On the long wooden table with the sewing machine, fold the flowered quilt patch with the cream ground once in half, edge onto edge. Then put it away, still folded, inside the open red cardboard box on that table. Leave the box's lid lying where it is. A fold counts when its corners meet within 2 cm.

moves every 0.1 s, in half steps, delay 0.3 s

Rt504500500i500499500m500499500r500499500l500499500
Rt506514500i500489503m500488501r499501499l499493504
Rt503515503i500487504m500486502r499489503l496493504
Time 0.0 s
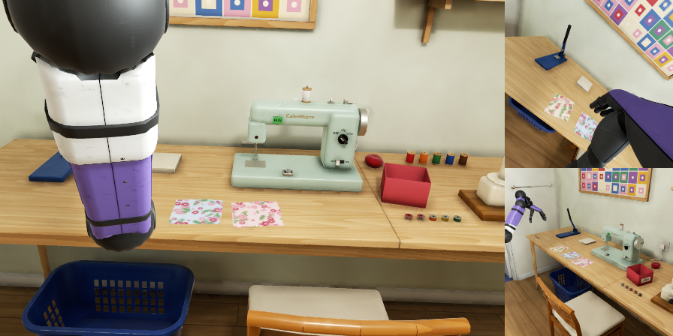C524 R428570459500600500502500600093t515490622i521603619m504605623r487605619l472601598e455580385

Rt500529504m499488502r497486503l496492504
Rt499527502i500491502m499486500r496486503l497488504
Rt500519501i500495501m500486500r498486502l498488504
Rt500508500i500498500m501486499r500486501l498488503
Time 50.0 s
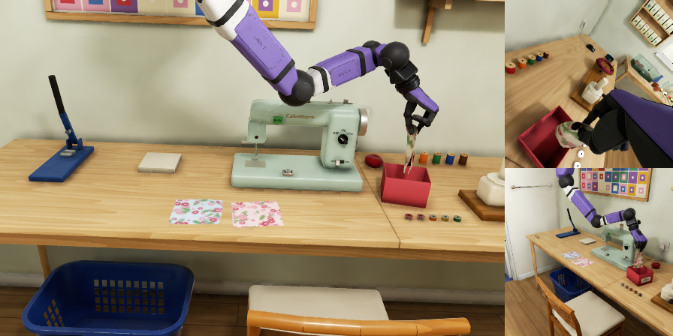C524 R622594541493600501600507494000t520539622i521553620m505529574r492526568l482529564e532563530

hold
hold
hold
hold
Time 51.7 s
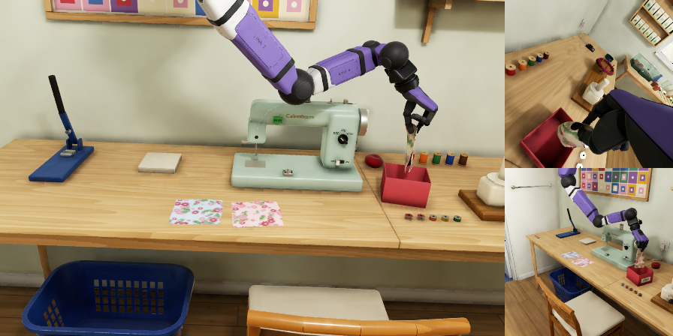C524 R623595543493600501600507493000t520539622i521553620m505529574r492526568l482529564e532564534

R481554515502486499500
R482552512502488499500
R485546510502492499500
R489536509
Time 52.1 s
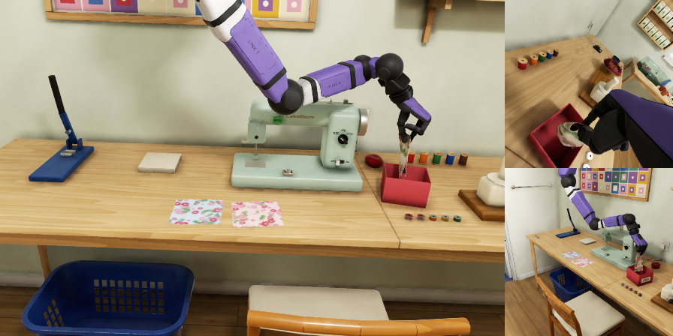C524 R620604546492600500600508501000t520539622i521553620m505529574r492526568l482529564e524571530

R490532503502498499500
R491528502
R491526502
R488522504500500500500
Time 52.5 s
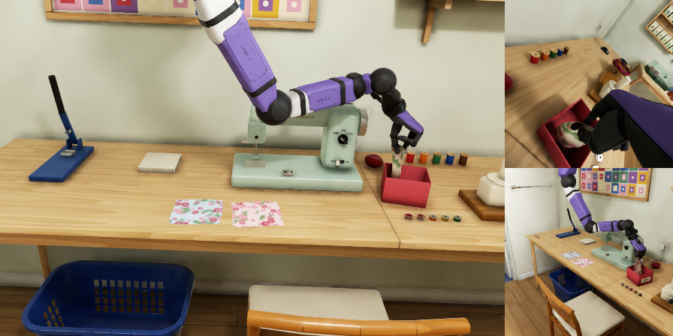C524 R617613548492600499599508507000t520539622i521553620m505529574r492526568l482529564e517576526

R485518504500502503500
R481514505
R479512506501502504500
R483514504500502503500
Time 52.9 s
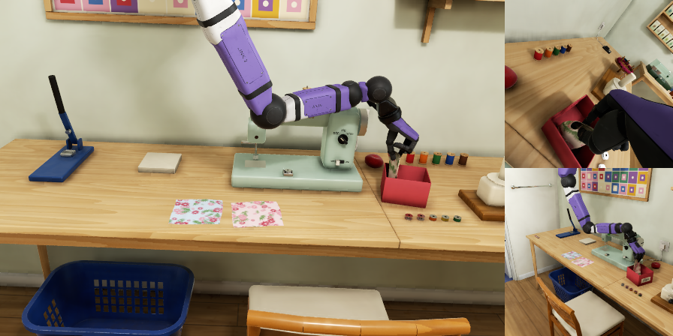C524 R615618548493600500599507507000t520539622i521553620m505529574r492526568l482529564e513578524

R490514503500504503500
R496518501498506501500
R499520498498506501500
hold
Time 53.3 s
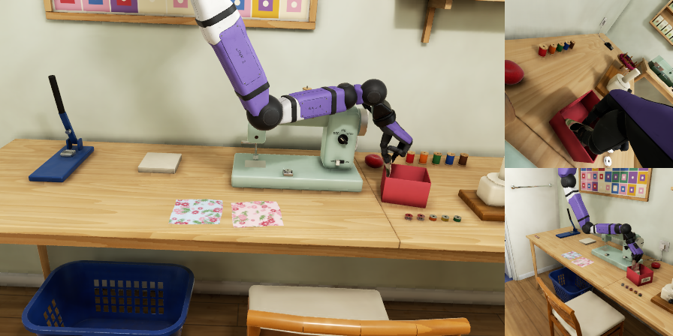C524 R611622549490600500599510506000t520539622i521553620m505529574r492526568l482529564e511579524

R500504500
hold
hold
hold
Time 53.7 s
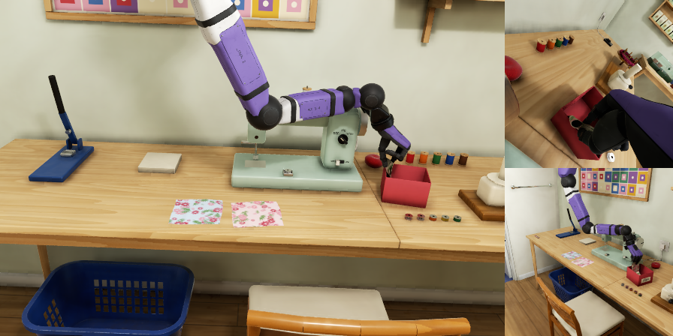C524 R611625549489599499599511502000t520539622i521553620m505529574r492526568l482529564e511579525

R503490500502500499500
R503478500500500497500
R504470499499498496500
R504468499
R507474496500498497500
